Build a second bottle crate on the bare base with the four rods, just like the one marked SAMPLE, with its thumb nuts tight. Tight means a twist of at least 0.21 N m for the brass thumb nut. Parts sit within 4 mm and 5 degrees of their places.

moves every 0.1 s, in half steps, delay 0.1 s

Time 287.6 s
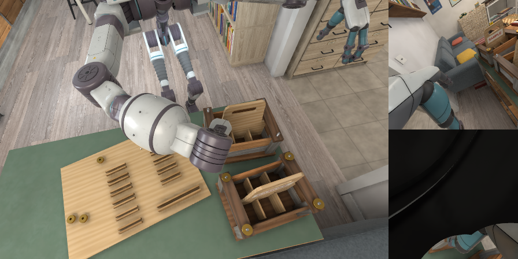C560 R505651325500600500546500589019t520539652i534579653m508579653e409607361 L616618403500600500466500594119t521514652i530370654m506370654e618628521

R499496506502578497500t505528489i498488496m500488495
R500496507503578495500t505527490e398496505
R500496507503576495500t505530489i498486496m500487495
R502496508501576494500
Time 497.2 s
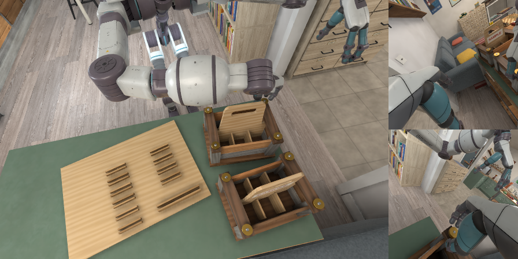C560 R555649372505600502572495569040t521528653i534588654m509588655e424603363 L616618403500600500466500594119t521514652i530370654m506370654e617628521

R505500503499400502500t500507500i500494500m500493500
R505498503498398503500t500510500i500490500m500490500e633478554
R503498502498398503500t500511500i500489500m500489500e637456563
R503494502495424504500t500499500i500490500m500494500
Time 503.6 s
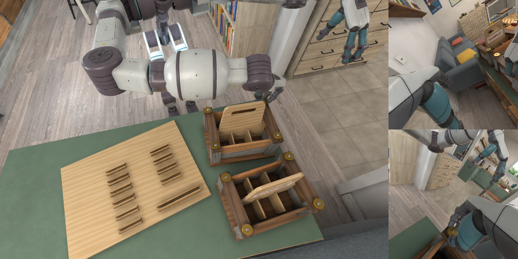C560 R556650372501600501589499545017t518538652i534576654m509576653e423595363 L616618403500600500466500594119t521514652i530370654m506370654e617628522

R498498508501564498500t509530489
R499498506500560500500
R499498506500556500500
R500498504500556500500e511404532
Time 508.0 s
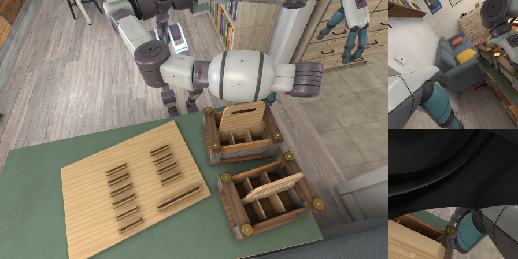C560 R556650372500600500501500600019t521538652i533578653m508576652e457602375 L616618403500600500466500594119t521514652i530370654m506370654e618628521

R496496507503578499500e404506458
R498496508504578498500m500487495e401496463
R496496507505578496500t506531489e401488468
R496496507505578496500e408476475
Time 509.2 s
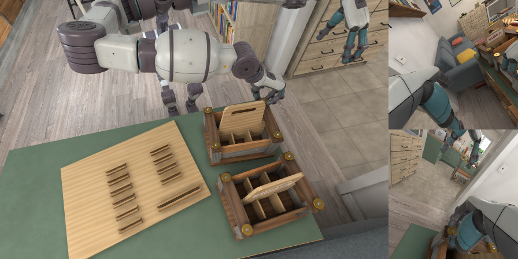C560 R555650373502600501600498493017t520539652i534577654m508576653e416576366 L616618403500600500466500594119t521514652i530370654m506370654e617628521

R502496501498560499500e518460517
R504496500498564499500t507529489i497485495e520496505
R505494499498570499500e528514500
R507494500498576499500
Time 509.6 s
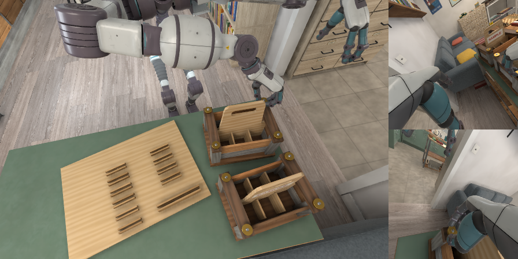C560 R555650373502600500586498449017t523539652i534577654m508575653e420567370 L616618403500600500466500594119t521514652i530370654m506370654e617628521

R506494501497578501500t503520494i498490497m500492497
R505496503496578502500t500505499i500498500m500499500
R502496504498570503500t499500500i501500500m500501500e566506518
R501500505501540503500t499500500i500501500m500501500
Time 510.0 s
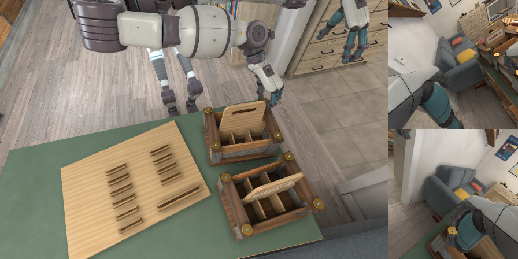C560 R556650373502600499545498411019t522538653i534578654m508576654e431566373 L616618403500600500466500594119t521514652i530370654m506370654e617628521

R502502504502514504500t500499499m500500499
R502502504502502504500i499501499m500500499
Rt500496499i500504499m500502499
Rt500492501i500509500m501508500
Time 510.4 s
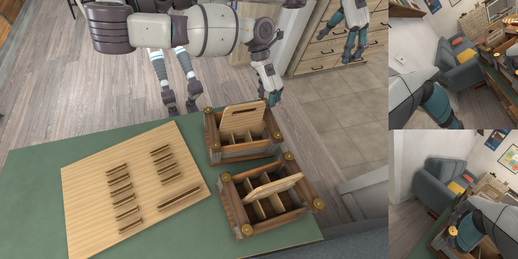C560 R556650373500600500534500406022t522537652i534580654m508579653e437568373 L616618403500600500466500594119t521514652i530370654m506370654e618628521

Rt500492501i499511500m501510500
R500500500i499507501m501510501
R498498499500484500500t499497501i500501501m501504501
R498498499498444499500m500500501
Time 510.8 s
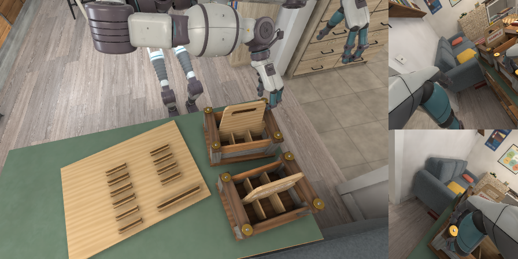C560 R556650374500600500536500407041t522529653i533590654m509590654e437568373 L616618403500600500466500594119t521514652i530370654m506370654e618628521

R497498498497414498500e420528467
R494496494496410495500i500499500
R497494494499416495500e429532475
R501498494500424496500
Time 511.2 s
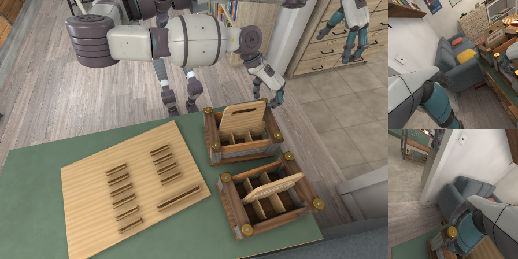C560 R556649373501600497582498442041t521527654i534589655m509589654e424573368 L616618403500600500466500594119t521514652i530370654m506370654e617628522

R503498495500430496500
R502502497501434498500
R501502498503438499500
R500502500503438499500e500596484
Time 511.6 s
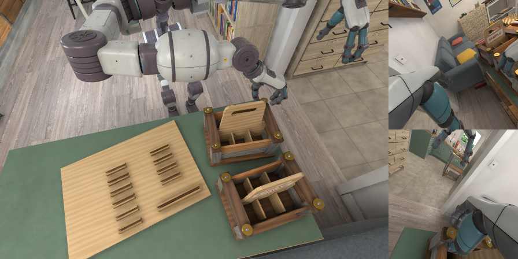C560 R556649372503600497600497491041t521527654i534588655m509589654e416582364 L616618403500600500466500594119t521514652i530370654m506370654e617628522

R498502503503436499500e512618486
R496504502504430500500
R499502502504426498500
R501500503502420497500
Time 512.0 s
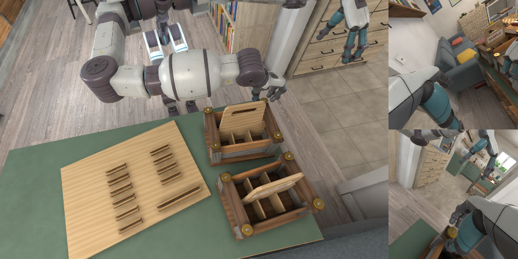C560 R556649373504600500592496540041t521527654i534588655m509589654e418602362 L616618403500600500466500594119t521514652i530370654m506370654e618628521

R501502503501412498500e584538519
R502502504500404500500t500504500i500496500m500497500
R503500502499400502500t500508500i500493500m500494500e623500539
R503500502498400503500t500511500i500490500m500491500e630476547
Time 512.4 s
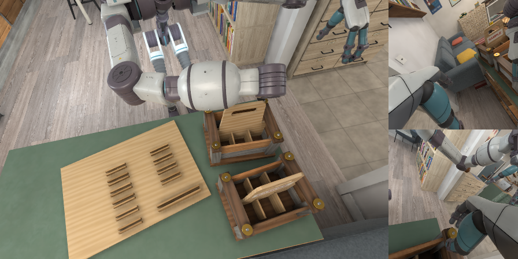C560 R556649373505600503547495588037t521529654i534586655m509587654e434612366 L616618403500600500466500594119t521514652i530370654m506370654e618628521

R503498502498400503500t500512500i500489500m500489500e632436556
R503498502497418505500t500499499i500494500m500490500e610432554
R504500500493456505500i500494500m500495500
R503504499491502504500t499509498i499498499m500499499
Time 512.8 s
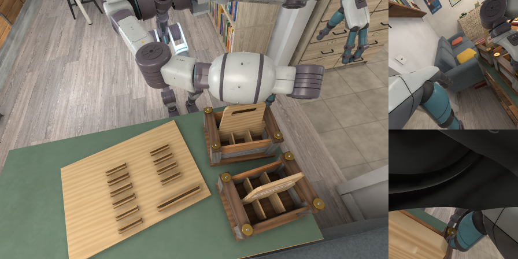C560 R556649373502600504485496599023t523533654i534576655m509576655e458603376 L616618403500600500466500594119t521514652i530370654m506370654e617628521

R498504496494544503500t500522495i499493497m500497497
R498500496499570502500t502533491i498488496m499490495
R497498501502578501500t505538486i497483493m499484492
R498498503503578499500t507535487i497483494m499483493e400504461
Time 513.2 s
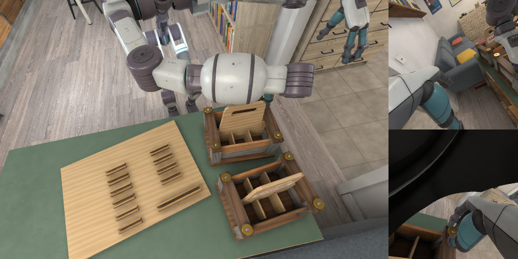C560 R556650372500600500520500598018t519538653i535575655m508577654e451603372 L616618403500600500466500594119t521514652i530370654m506370654e617628522

R497498505504578498500t508532488m500484493
R497496505505578496500t508531489i497485495m500486494e404488470
R496496507505576496500t508529490i496486495
R497496510503576495500t509528491i496487496m499487495e422460483
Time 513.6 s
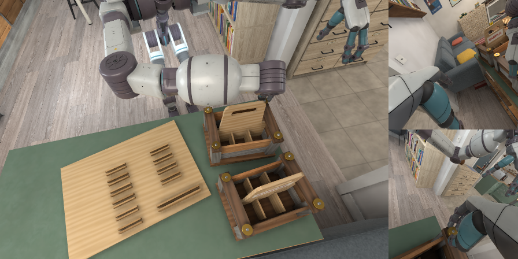C560 R556650372500600501571499571017t518538653i535574655m509576654e432602365 L616618403500600500466500594119t521514652i530370654m506370654e618628522

R497496510502574497500t509526492i497488496m499489496e432444490
R498498508502570497500t509525492e445432498
R497498505501566498500t507523493i498488496e468418507
R497498505500562500500t507522493
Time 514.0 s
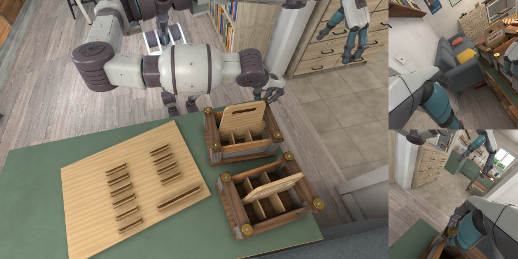C560 R556650373502600501597498524017t521538653i534575655m508576654e418590363 L616618403500600500466500594119t521514652i530370654m506370654e618628521

R498498503500560500500t506521494i497488496m500489495e496402523
R498498503500558500500
R499498502500558500500
R502498501498560499500e519458518
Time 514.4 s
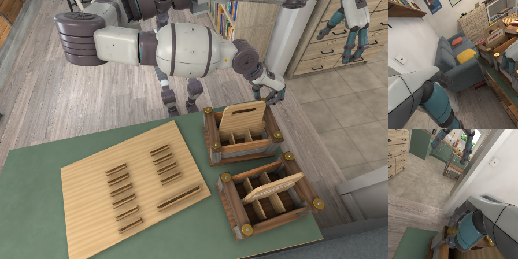C560 R556650373502600501598498479017t522538653i534576655m508576654e417571368 L616618403500600500466500594119t521514652i530370654m506370654e617628522

R503496499497566498500e524494507
R503496499497572498500e533510503
R503496499497576501500m500491496e547510506
R502496501497578501500t502513497i499492498m500495498
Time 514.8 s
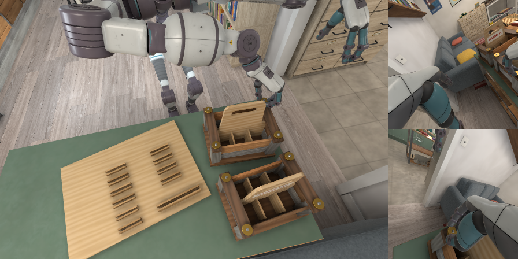C560 R556650373503600499575497434017t524537654i534576655m508575654e422567370 L616618403500600500466500594119t521514652i530370654m506370654e617628521

R502496504499580502500t500502500i500499500m500499500
R501496505500566504500t499500500i500501500m500501500e571480529
R501500505501536505500t500499500
R502502504501512505500i499501499m500500499
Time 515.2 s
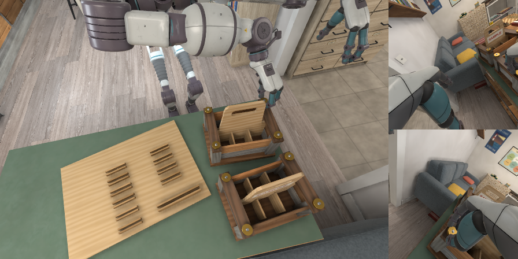C560 R556649373501600499534499406021t523536654i535577656m508578655e435566374 L616618403500600500466500594119t521514652i530370654m506370654e618628521

Rt501499500m500500499
Rt501496499i499504499m500502499
Rt500494500i500509500m501507500
Rt499492500i499513500m501512500
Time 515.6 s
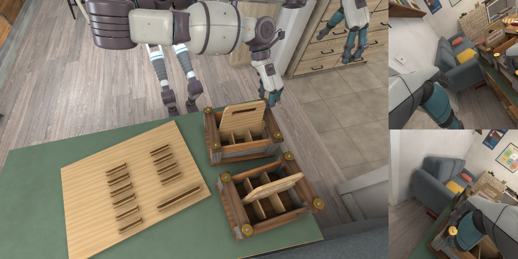C560 R556650373500600500531500405026t523534654i534580655m508580654e438566375 L616618403500600500466500594119t521514652i530370654m506370654e617628521

Rt498494500i500509500m501512500
Ri500502500m501505500
R498500499500496500500t499499499m500499500
R497498501498460499500e461506484
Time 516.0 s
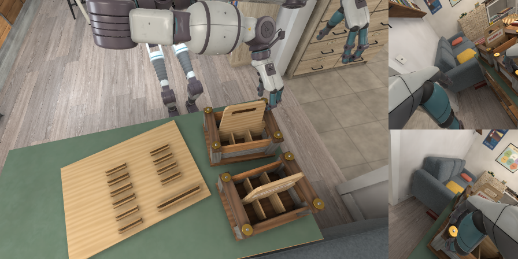C560 R556650374500600500532500405043t522527654i534590655m509591654e438566375 L616618403500600500466500594119t521514652i530370654m506370654e617628522

R496496500497420498500e423518469
R494496494498406496500e409526466
R495496493499410495500e420534470
R501496494499420495500e436538475
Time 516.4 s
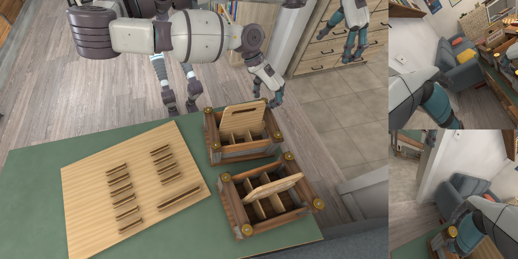C560 R555649373500600497577498436041t522527653i534589655m509589654e426569370 L616618403500600500466500594119t521514652i530370654m506370654e618628522

R504498493500428496500
R503498495502434497500
R499502497503438499500
R498502499503440499500
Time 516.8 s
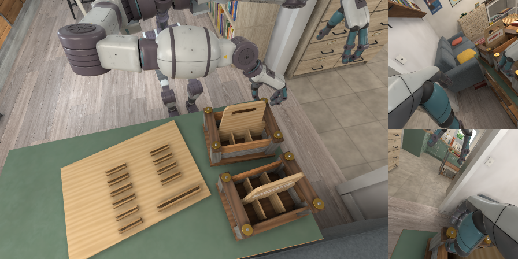C560 R556649373503600497599497484041t522527653i534589655m509589654e416577366 L616618403500600500466500594119t521514652i530370654m506370654e617628522

R499502502503438499500
R499502502503436499500e515578490
R499502502503432499500
R501500503504428498500
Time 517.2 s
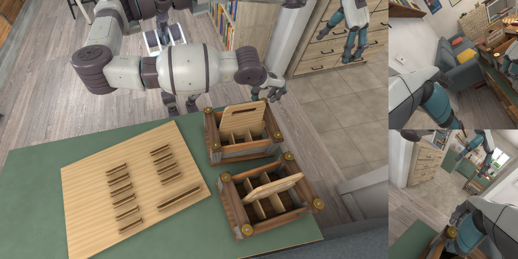C560 R556649373504600499595497531041t522527653i534589655m509589654e416593363 L616618403500600500466500594119t521514652i530370654m506370654e617628522

R501500503504420498500e567562509
R502500504501412498500
R502500504500406500500t500502500i500496499m500497500e608524528
R503502502499400502500t500506500i500492499m500494500
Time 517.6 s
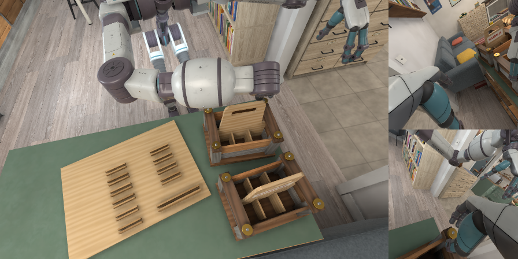C560 R555649373506600503559494581041t522527653i534588655m509589654e429607364 L616618403500600500466500594119t521514652i530370654m506370654e618628521

R503500502498396503500t500509500i500489500m500491500e633482554
R503498502498396503500t500510500i500490500m500489500e637456563
R504496500495420504500t499499500m500493500
R503500499490460506500t499506498i499501499m500500499
